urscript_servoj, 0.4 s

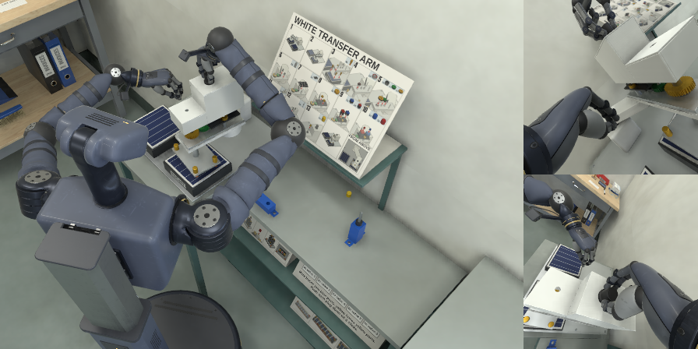R joints 96 27 -63 84 81 -85 17, 596 -63 1145, 1 0 -100, 77 63 1, 19, tips 15 29 124, 24 62 125, 6 65 125, -10 43 56, -22 42 51. L joints 68 37 -59 76 115 -49 -51, 653 83 987, 20 -48 -85, -32 79 -52, 0, tips 11 -40 124, 23 -48 125, 6 -51 125, -10 -41 61, -22 -40 55. Torso joints 638. Base. Camera -496 -497 2101, 61 15 -78, 22 -98 -2
servoj([1.6822, 0.4753, -1.0967, 1.4695, 1.4153, -1.4798, 0.2995]) # right
rq_move(203) # right
set_thumb([0.015, 0.029, 0.124]) # right
set_index([0.024, 0.062, 0.125]) # right
set_middle([0.006, 0.065, 0.125]) # right
set_ring([-0.010, 0.043, 0.056]) # right
set_little([-0.022, 0.042, 0.051]) # right
servoj([1.1832, 0.6489, -1.0310, 1.3301, 2.0131, -0.8478, -0.8832]) # left
rq_move(255) # left
set_thumb([0.011, -0.040, 0.124]) # left
set_index([0.023, -0.048, 0.125]) # left
set_middle([0.006, -0.051, 0.125]) # left
set_ring([-0.010, -0.041, 0.061]) # left
set_little([-0.022, -0.040, 0.055]) # left
set_torso([0.638])
set_base([0.000, 0.000, 0.0000])

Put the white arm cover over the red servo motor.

servoj([1.6169, 0.5091, -1.1239, 1.5366, 1.3811, -1.4216, 0.3215]) # right
rq_move(242) # right
set_thumb([0.016, 0.048, 0.118]) # right
set_index([0.022, 0.053, 0.122]) # right
set_middle([0.005, 0.054, 0.121]) # right
set_little([-0.021, 0.042, 0.051]) # right
servoj([1.1756, 0.6494, -1.0308, 1.3311, 2.0133, -0.8437, -0.8897]) # left
set_thumb([0.011, -0.043, 0.123]) # left
set_index([0.023, -0.049, 0.125]) # left
set_middle([0.006, -0.049, 0.124]) # left
set_ring([-0.010, -0.040, 0.061]) # left
set_little([-0.021, -0.040, 0.055]) # left
set_torso([0.643])
